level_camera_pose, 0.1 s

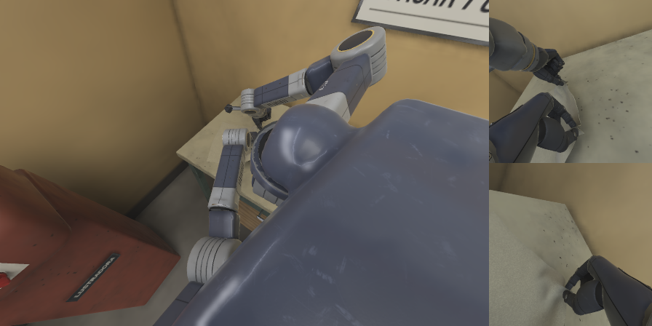R 77 546 580, 23 97 -6, 22 1 98, 0, tips 16 40 123, 17 54 124, 7 45 63, -10 43 56, -22 42 51. L 48 545 425, 21 98 -1, -12 2 -99, 0, tips 15 -39 123, 17 -53 124, 6 -45 63, -10 -43 56, -22 -42 50. Camera 1462, 0 83 56, 100 0 0
R519636395523597494522501598000t500500500i500500500m500500500r500500500l500500500 L512636356521598499488502401000t500500500i500500500m500500500r500500500l500500500

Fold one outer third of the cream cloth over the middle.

R514634396530595492521501598000t501508497i502490496m500500501l501500500 L507633357527596498488502401000t501490496i501510496
